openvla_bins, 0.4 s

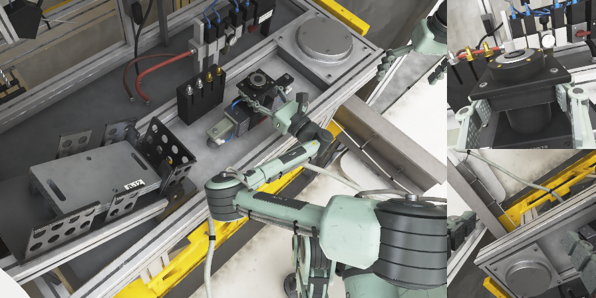R 438 -167 895, -7 50 87, -100 -7 -4, 116. L 85 -176 1041, -67 -66 34, 74 -55 39, 66. Camera 896, 7 -49 -87

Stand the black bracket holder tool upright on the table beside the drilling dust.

128 128 128 128 128 128 255 128 132 135 128 128 128 123
